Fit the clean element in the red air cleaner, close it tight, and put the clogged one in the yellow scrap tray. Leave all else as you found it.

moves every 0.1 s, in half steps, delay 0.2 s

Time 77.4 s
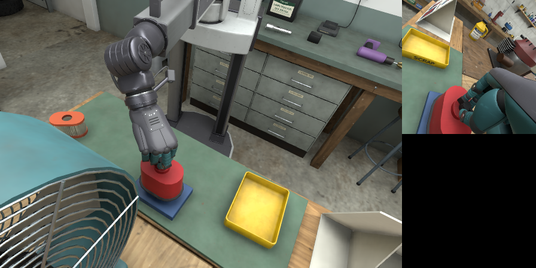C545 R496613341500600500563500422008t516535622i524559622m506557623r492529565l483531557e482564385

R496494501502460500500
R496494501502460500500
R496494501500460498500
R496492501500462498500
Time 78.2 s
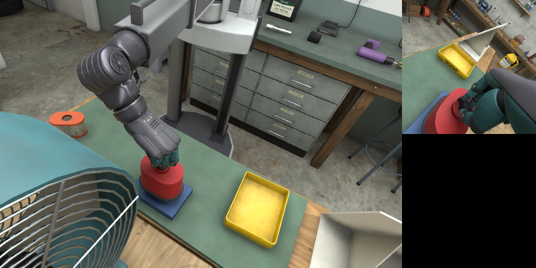C545 R496613341500600500593500464008t515535622i524559622m506557623r492529565l483531557e476564372

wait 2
Rt500514495i498492498m500493497
Rt500505498i499497499m500498499r500500499
Rt500499500i500501500m500501500r500500499
R496494501r499500500
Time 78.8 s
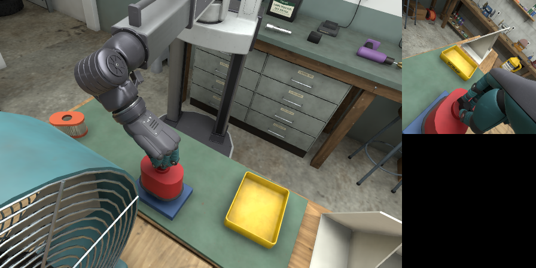C545 R496613341501600500594499465009t515534622i524560622m506558623r492529565l483531557e475564372

Rt500499500m500500499r499500500
Rt500499500i499500500m500500499r500500499
Rt500497500i500502500m500502499r500500499
Rt500494500i500506500m500507499r500500503l500500503
Rt500491500i500513500m500511499r500501507l499500505
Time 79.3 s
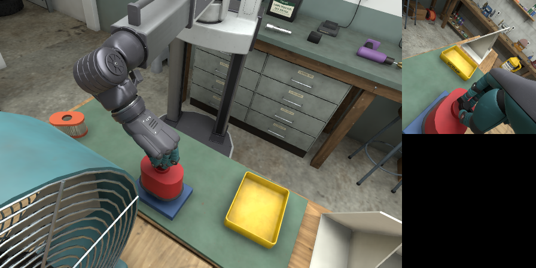C545 R496613341501600500594499465014t515533622i524563623m506561623r492529565l483531557e475563371

Rt500489500i500511500m500513500r500501505l499501510
Rt500489500i500510500m500511500l500501506
Rt500489500i500508500m500510500r499502507l500501507
Rt500491500i500507500m500508500l500501502
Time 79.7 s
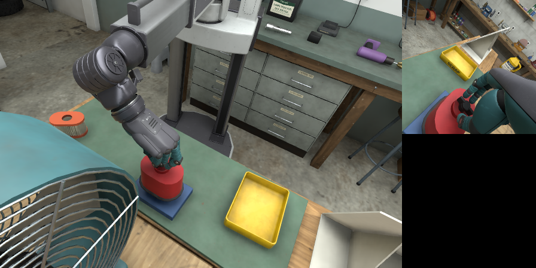C545 R496613341501600500594499465036t515523622i524574623m506573623r492529571l482531564e475563372

Rr499501503l500501502
Rr500501502l500501503
hold
R498500500500502500500l500500502
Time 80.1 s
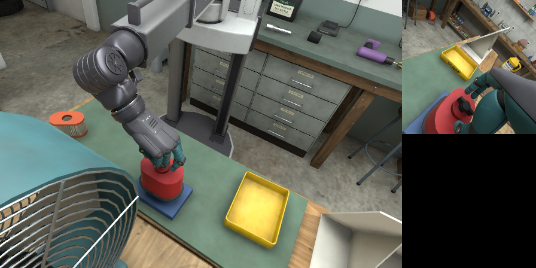C545 R496613341501600500594499465054t515513622i524582623m506583623r491531577l482532568e475563371

R500502500500512500500l500500501
R502504500500524500500l500500501
R502502502500544500500
R500500500500562500500
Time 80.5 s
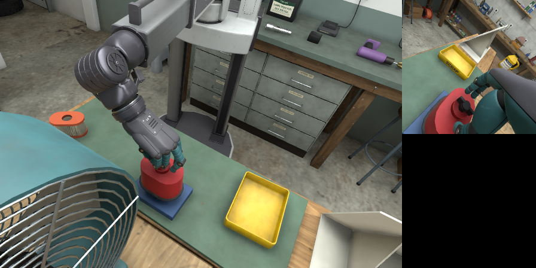C545 R496613341501600500590499457055t515513622i524582623m506583623r491532578l482532570e476564374

R498500500500570500500
R498500500500570500500
R498498500500572500500
R498498500500572502500
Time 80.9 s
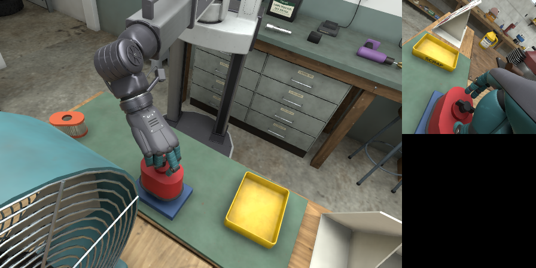C545 R496613341501600501561500421055t515513622i524582623m506583623r491532578l482532570e482564385

R498498500500572502500
R498500502498572502500
R498500500498572502500
R498500500500572502500
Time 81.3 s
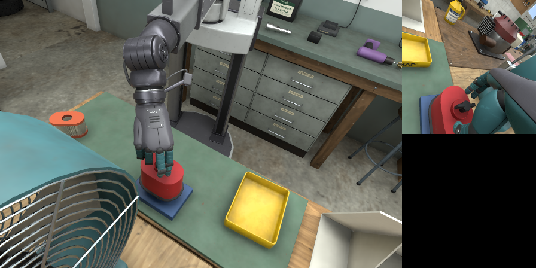C545 R496613341501600500514500401055t515513622i524582623m506583623r491532578l482532570e493564393

R500500498500570500500
R500498500500570502500
R498500500500572502500
R498500500500572502500
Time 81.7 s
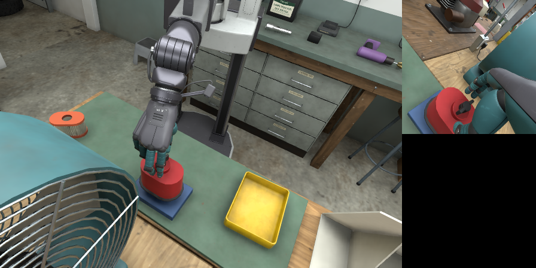C545 R496613341501600500464500407055t515513622i524582623m506583623r491532578l482532570e505564393

R498500498502572502500
R496500497502572502500
R498500500502572500500
R498500500502572500500
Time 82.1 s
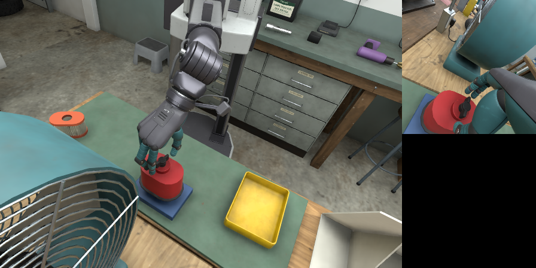C545 R496613341501600500422500437055t515513622i524582623m506583623r491532578l482532570e516564387

R498498500502572502500
R498500500502572502500
R498500500502572500500
R496500499502570500500
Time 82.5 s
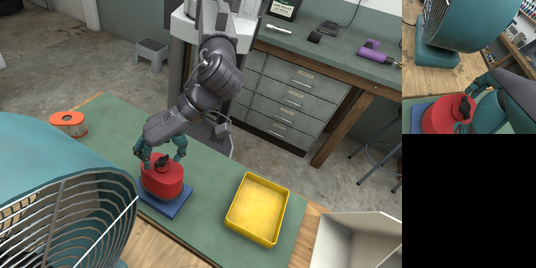C545 R496613342500600499401500483055t515513622i524582623m506583623r491532578l482532570e522564375

R498498498502558500500
R498500498502544500500
R498500500502532500500
R498500502502520500500
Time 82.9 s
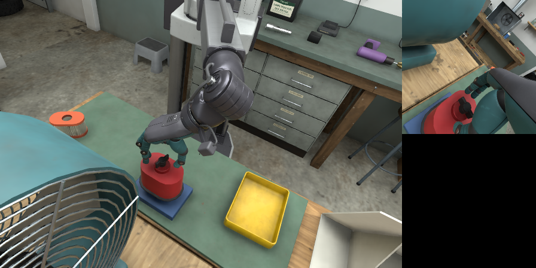C545 R496613341500600499402500522055t515513622i524582623m506583623r491532578l482532570e523564365

R498498502502510498500
R498498500
hold
R498500500500500500500
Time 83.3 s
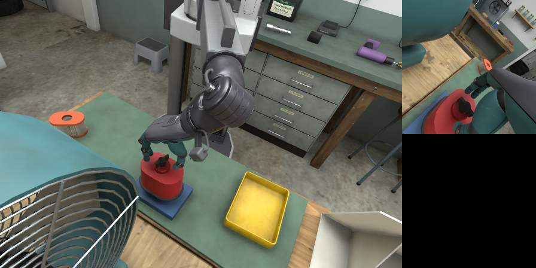C545 R497613341500600500406500535055t515513622i524582623m506583623r491532578l482532570e523563360

Rt500501500m500499500
Rt500505500i500496500m500495500
hold
Rm500495500
Ri500496500m500495500
Ri500495500
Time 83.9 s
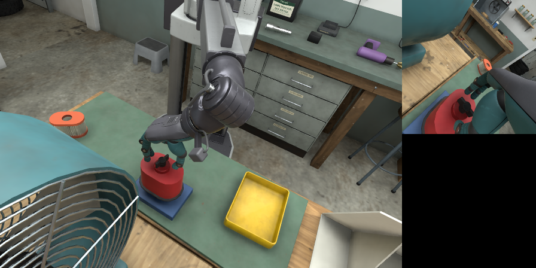C545 R497613341500600500406500535047t515516622i524579623m506579623r491532578l482532570e523564360

Rt500501500i500495500m500496500
Rt500502500i500493500m500496500
Rt500503500i500493500m500496500
Rt500504500i500493500m500496500
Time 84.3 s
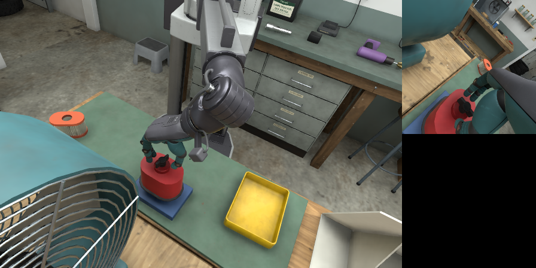C545 R497613341500600500406500535041t515518622i524574623m506574623r491532578l482532570e523564360

Rt499505500i500493500m500496500
Rt499505500i500493499m500496500
Rt500505500i500494499m500496500
Rt500505500i500495499m500496500
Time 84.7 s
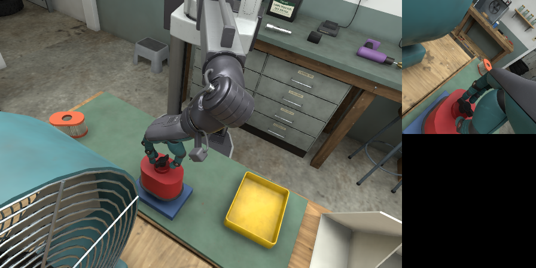C545 R497613341500600500406500535029t515522622i524565623m506568623r491532578l482532570e523564360

Rt500505500i500498500m500496500
Rt500505500i500503500m500496500
Rt500505500m500496501
Rt500505500m500496500
